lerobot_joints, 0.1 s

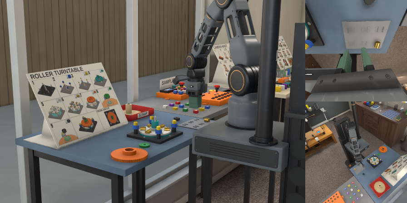R joints 27 15 132 1 34 -35, 351 -149 98, -1 1 -100, 14 -99 -1, 30. Torso joints 490. Base. Camera -470 1409 496, 54 -81 -22, -83 -56 0
{"j1.pos": 27.2, "j2.pos": 14.7, "j3.pos": 132.0, "j4.pos": 0.5, "j5.pos": 33.9, "j6.pos": -35.4, "grip.pos": 31, "t1.pos": 489.9, "forward.pos": 0.0, "left.pos": 0.0, "turn_left.pos": 0.0}

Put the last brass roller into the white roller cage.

{"j1.pos": 35.0, "j2.pos": 18.4, "j3.pos": 128.4, "j4.pos": 0.1, "j5.pos": 33.5, "j6.pos": -37.3, "grip.pos": 31, "t1.pos": 489.9, "forward.pos": 0.0, "left.pos": 0.0, "turn_left.pos": 0.0}
